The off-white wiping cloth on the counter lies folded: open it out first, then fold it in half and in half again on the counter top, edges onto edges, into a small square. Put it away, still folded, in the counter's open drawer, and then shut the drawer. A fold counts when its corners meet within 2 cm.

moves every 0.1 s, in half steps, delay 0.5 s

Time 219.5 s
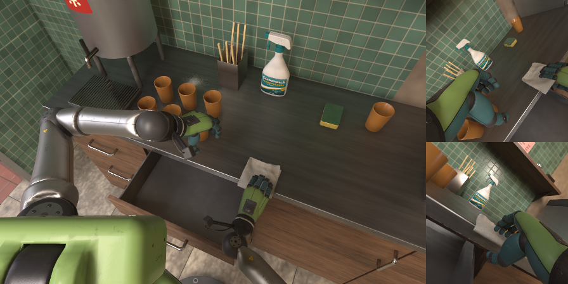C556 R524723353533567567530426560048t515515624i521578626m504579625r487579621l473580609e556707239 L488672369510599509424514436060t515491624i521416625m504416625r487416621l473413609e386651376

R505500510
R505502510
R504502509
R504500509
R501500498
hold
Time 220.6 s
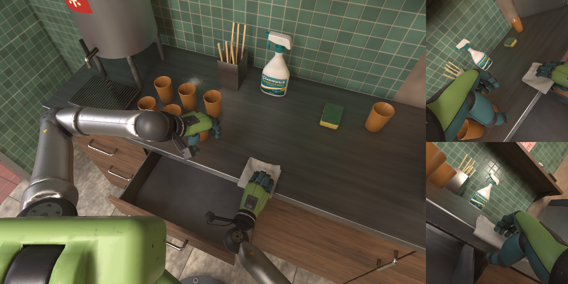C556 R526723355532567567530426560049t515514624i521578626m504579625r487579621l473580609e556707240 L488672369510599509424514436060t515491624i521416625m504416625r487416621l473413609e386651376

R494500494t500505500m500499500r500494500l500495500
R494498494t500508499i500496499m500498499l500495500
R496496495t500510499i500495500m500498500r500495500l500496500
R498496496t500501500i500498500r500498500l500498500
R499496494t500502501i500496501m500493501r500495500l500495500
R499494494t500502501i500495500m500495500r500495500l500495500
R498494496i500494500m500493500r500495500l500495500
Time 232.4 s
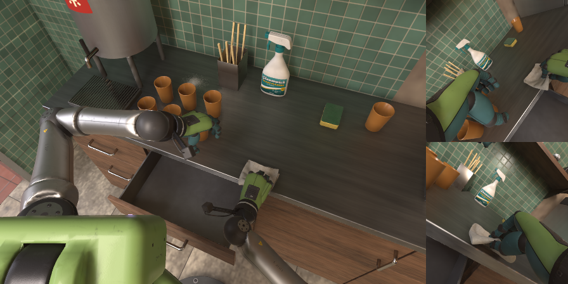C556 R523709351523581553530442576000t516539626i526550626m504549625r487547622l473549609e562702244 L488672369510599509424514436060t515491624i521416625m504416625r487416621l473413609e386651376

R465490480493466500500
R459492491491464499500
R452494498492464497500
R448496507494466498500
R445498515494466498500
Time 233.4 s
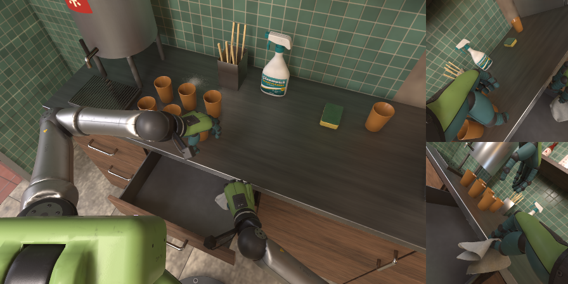C556 R501705341493588547474453584000t516539626i526549625m504549625r487547622l473549609e577686245 L488672369510599509424514436060t515491624i521416625m504416625r487416621l473413609e386651376

R429526538496478500500
R431526539496478500500
R429526541497478498500e462484575
R431528539497480498500e459480573
R434530537496480500500
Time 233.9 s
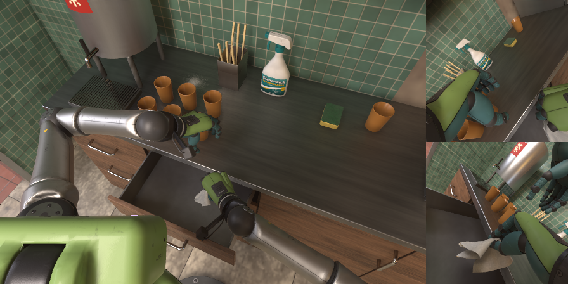C556 R483708349483591539452458577000t515539625i526549625m504549625r487547622l473549609e574681263 L488672369510599509424514436060t515491624i521416625m504416625r487416621l473413609e386651376

R442538532496478500500
R452546527496476500500
R464554520496476500500
R477560514494476498500
R490564505494476498500
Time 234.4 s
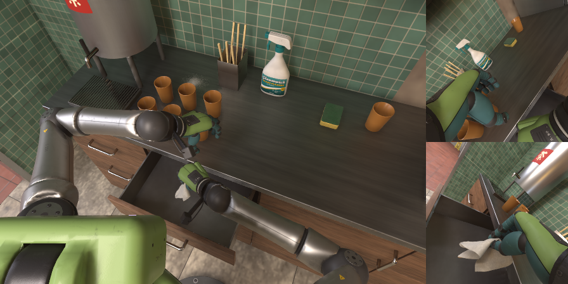C556 R463716359477592531437462568000t515539625i526549625m504549625r487547622l473549609e563677283 L488672369510599509424514436060t515491624i521416625m504416625r487416621l473413609e386651376

R500562500496478500500
R512556496
R524550492
R531548481
R532542480
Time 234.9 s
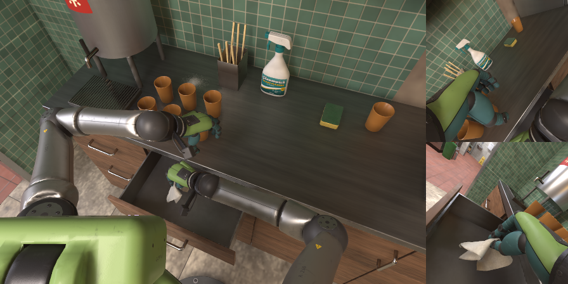C556 R455733363472594519422466552000t515539625i526549625m504549625r487547622l473549609e553663299 L488672369510599509424514436060t515491624i521416625m504416625r487416621l473413609e386651376

R532538480
R533538478
R531536481
R527532484
R524530484
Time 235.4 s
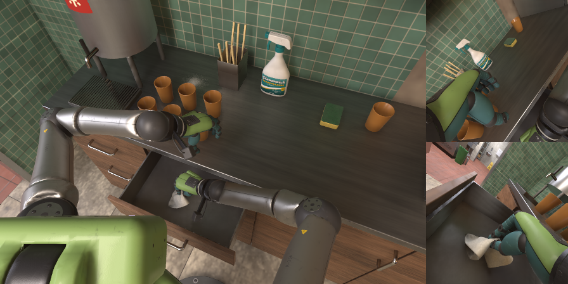C556 R461745361471594518420466550000t515539625i526549625m504549625r487547622l473549609e551659302 L488672369510599509424514436060t515491624i521416625m504416625r487416621l473413609e386651376

R519522488
R511512493
hold
hold
hold
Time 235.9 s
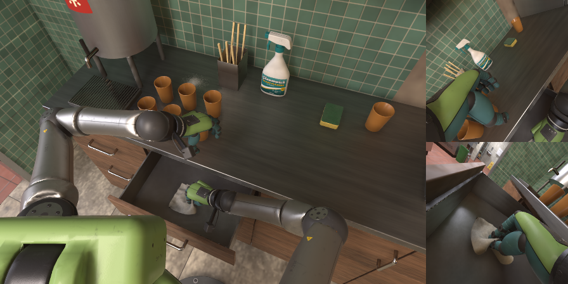C556 R469754355471594518420466550000t515539625i526549625m504549625r487547622l473549609e555663298 L488672369510599509424514436060t515491624i521416625m504416625r487416621l473413609e386651375

R504486498498498496500 L475496510500506500500
R508472495495496492500 L448494522500514500500
R510460492495494490500 L428490532500518500500
R515456488493492489500 L418490536499522502500
R523452486491494487500 L412488539499524502500
R527452484492494486500 L410488538497524501500t500499500l500501500
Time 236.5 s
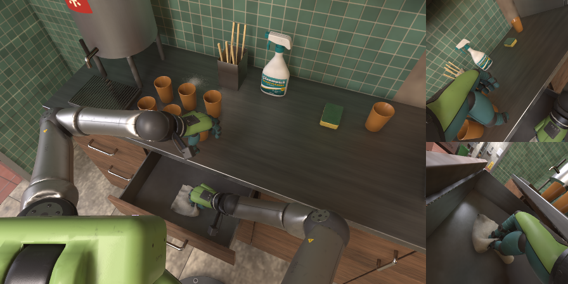C556 R470756354471594518420466550000t515539625i526549625m504549625r487547622l473549609e556662298 L488672369510599509423513437060t515491624i521416625m504416625r487416621l473413609e383651374

R532454480492494486500 L412488539499522502500
R534456479491494485500 L412488539499522502500
R540458478491496485500 L412488539500524500500
R540462478491496485500e472412504 L413490537500524500500
R540474478492496486500e481434497 L413490537499524502500
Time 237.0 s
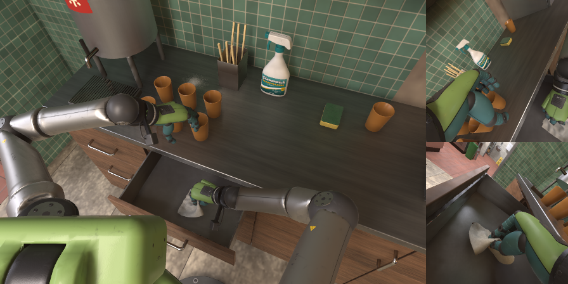C556 R476743351482598511414479546000t515539625i526549625m504549625r487547622l473549609e555640303 L464669379511599506412512455060t515491624i521416625m504416625r487416621l473413609e354640357

R536484480493498489500e490454494 L414490538499524502500i500501500m500501500
R534492484495500492500e503472492 L427490534499520502500
R527496487497500493500e508486491 L442492525499516502500
R516498493e506494494 L468496513499510502500
L491500504
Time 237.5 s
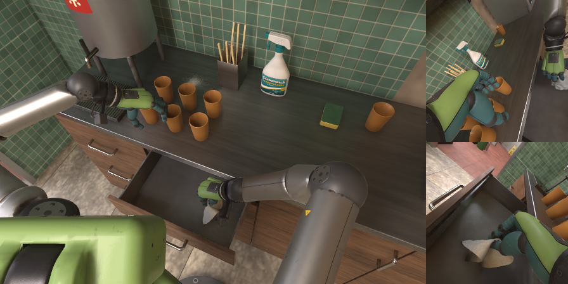C556 R487732346494600504410493544000t515539625i526549625m504549625r487547622l473549609e550616304 L442666388511599503404511473059t515490624i521416625m504416625r487416621l473414609e340629340

hold
L500500500
hold
hold
hold
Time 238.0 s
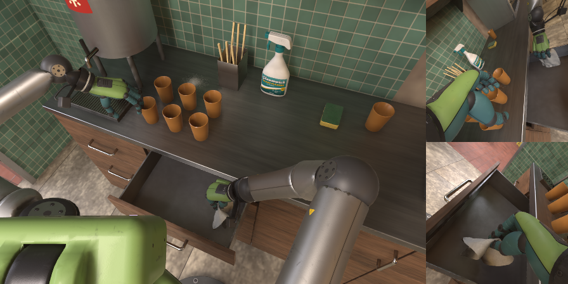C556 R493731342500600500410500544000t515539625i526549625m504549625r487547622l473549609e551613302 L427664395510599501401510487058t515490624i521417625m504417625r487416621l473414609e338628336

hold
hold
hold
hold
hold
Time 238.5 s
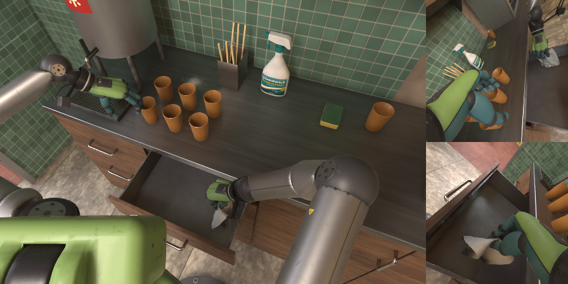C556 R494731342500600500410500544000t515539625i526549625m504549625r487547622l473549609e551613302 L427664395510599501401510487058t515490624i521417625m504417625r487416621l473414609e338628336

hold
hold
hold
hold
hold
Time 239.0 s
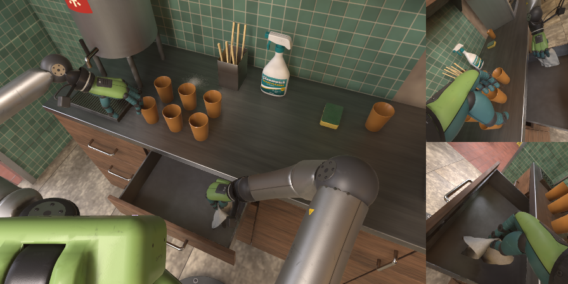C556 R494731342500600500410500544000t515539625i526549625m504549625r487547622l473549609e551613302 L427664395510599501401510487058t515490624i521417625m504417625r487416621l473414609e338628336

hold
hold
hold
hold
Re509506496
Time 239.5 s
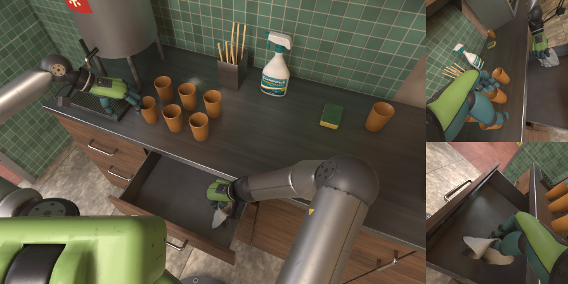C556 R493731342500600500410500544000t515539625i526549625m504549625r487547622l473549609e551613302 L427664395510599501401510487058t515490624i521417625m504417625r487416621l473414609e338628336

Re516510493
Re516510493
Re513510494
hold
Re510508495
R499498502
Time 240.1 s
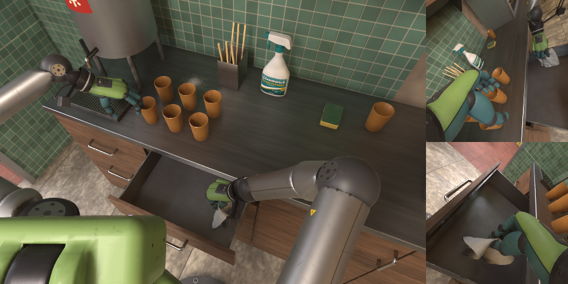C556 R494731342501600500410500544000t515539625i526549625m504549625r487547622l473549609e553614302 L427664395510599501401510487058t515490624i521417625m504417625r487416621l473414609e338628336

Re513510494
hold
Re513510494
hold
Re511512493
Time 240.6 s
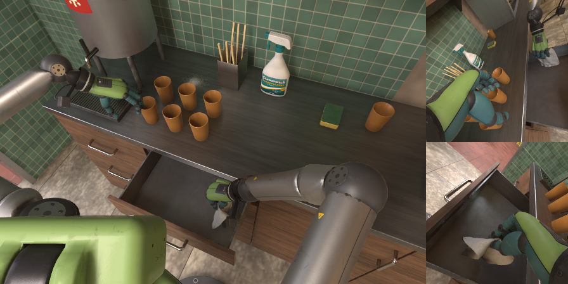C556 R493731342501600500410501544000t515539625i526549625m504549625r487547622l473549609e556616300 L427664395510599501401510487058t515490624i521417625m504417625r487416621l473414609e338628336

hold
Re514514492
hold
Re518518490
Re524526484
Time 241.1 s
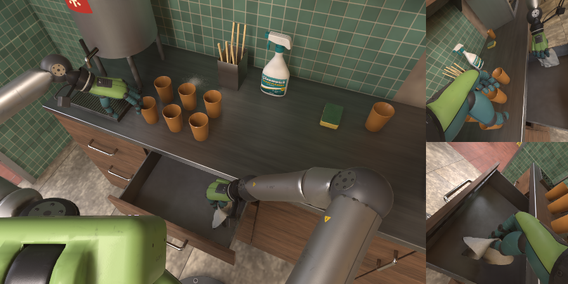C556 R493731342501600500410501544000t515539625i526549625m504549625r487547622l473549609e559619299 L427664395510599501401510487058t515490624i521417625m504417625r487416621l473414609e338628336

R500500500e525530483
Re526534481
R500498500e532544475
R502498501502500501500e536558469
R498504503500500500500e525556475
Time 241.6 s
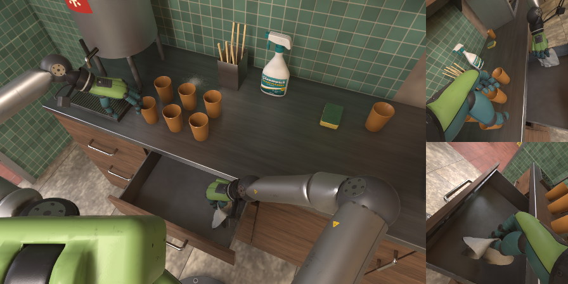C556 R494731342501600500410501544000t515539625i526549625m504549625r487547622l473549609e563623296 L427664395510599501401510487058t515490624i521417625m504417625r487416621l473414609e338628336

R487514506499500497500e498534503
R476522511499500494500e474512526
R469530516495500492500e459512538
R464536515494500491500e459526535
R463536517496500491500e463538529
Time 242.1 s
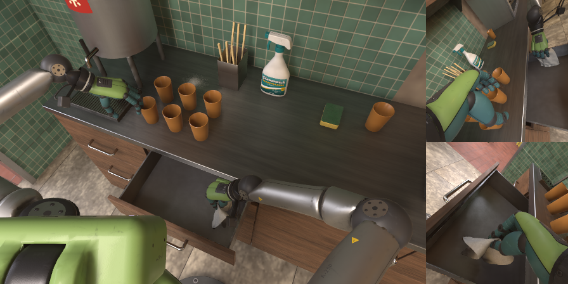C556 R493731342501600500410501544000t515539625i526549625m504549625r487547622l473549609e571636290 L427664395510599501401510487058t515490624i521417625m504417625r487416621l473414609e338628336

R465534518496500491500e465544523
R468534517496500491500e464546520
R468532517496500491500e464548515
R469530516496500491500e463548514
R467530515496500491500e462548512
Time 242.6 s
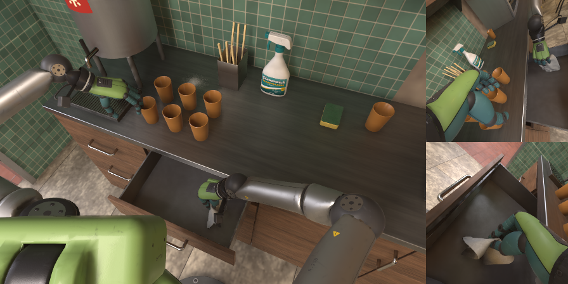C556 R485739346508600496410509544000t515539625i526549625m504549625r487547622l473549609e562643298 L427664395510600501401510487058t515490624i521417625m504417625r487416621l473414609e338628337

R467528515498500492500e461548509
R468528517497500493500e461548506
R470526517497500493500e462546504
R470522514499500494500e464544501
R472518515e468542499
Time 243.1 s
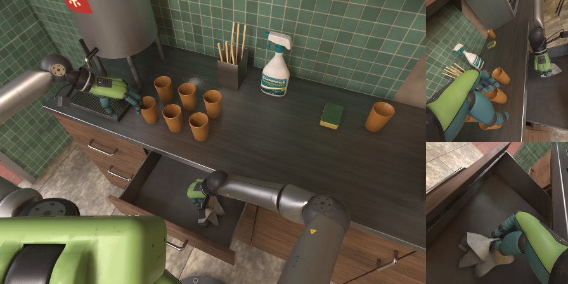C556 R477748350517598492412519543000t515539625i526549625m504549625r487547622l473549609e552656303 L427664395510600501401510487058t515490624i521417625m504417625r487416621l473414609e338628336

R474516515501500498500e471538498
R479510511e476528497
R484504507e485518498
R493502503500500500500
hold
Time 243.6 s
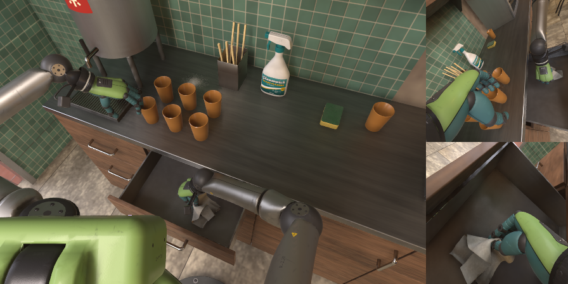C556 R468755354522597489413524542000t515539625i526549625m504549625r487547622l473549609e541669303 L427664395510600501401510487058t515490624i521417625m504417625r487416621l473414609e338628336

R500500500
hold
hold
hold
hold
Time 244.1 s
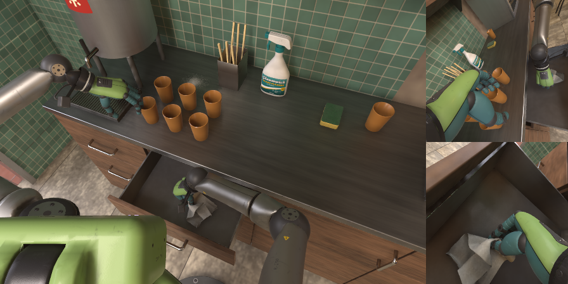C556 R465756356522597489413525542000t515539625i526549625m504549625r487547622l473549609e537673303 L427664395510599501401510487058t515490624i521417625m504417625r487416621l473414609e338628336

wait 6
Rt502522492i494489496m501496498
Rt501519493i494491496
Rt501516494i495491496m500497498
Rt503515495i498491497m500496498
Rt503514496i499492497
Rt504514496i500493497m501497498
Rt503513497
hold
Rt503512497i499494498m500497499
R501498498
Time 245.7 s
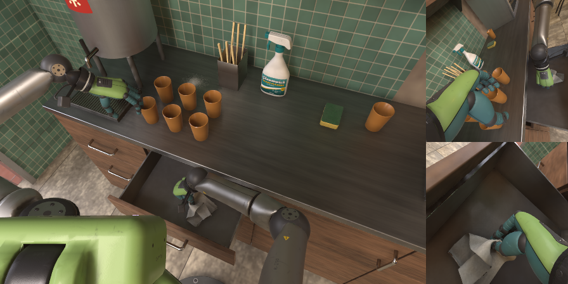C556 R465756356522597489413525542000t513538626i522550625m504551626r487547622l473549609e537673303 L427664395510599501401510487058t515490624i521417625m504417625r487416621l473414609e338628336

R504490498502500504500
R509478496505500510500t503511497e533510478
R513468494508500517500e547520466
R517462492510500518500e550514465
R516460493510500518500
R511460493507500519500t503510497
R507458493509500520500
R505458492509500520500i498494498
